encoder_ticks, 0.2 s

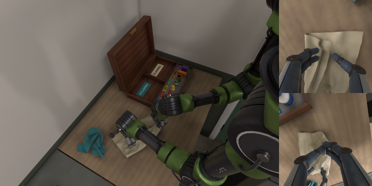R joints -45 -8 103 -34 -79 -113, 370 -9 102, -4 1 -100, -94 34 4, 0, tips 0 -9 146, 12 3 147, -12 4 148. L joints -13 2 82 9 -57 160, 477 125 31, -18 10 -98, 85 -48 -21, 33, tips 0 26 145, 12 -25 147, -12 -25 146. Torso joints 791. Base. Camera 190 446 983, 33 -52 -79, -87 -50 -3
1533,1954,3221,1657,1151,761,0,0,-9,146,12,3,147,-12,4,148,1902,2069,2979,2152,1398,3869,33,0,26,145,12,-25,147,-12,-25,146,791,0,0,2048

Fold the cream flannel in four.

1533,1954,3223,1657,1149,760,0,0,0,142,12,-5,144,-12,-5,144,1901,2068,2973,2152,1407,3868,34,0,26,145,12,-25,147,-12,-25,147,791,0,0,2048
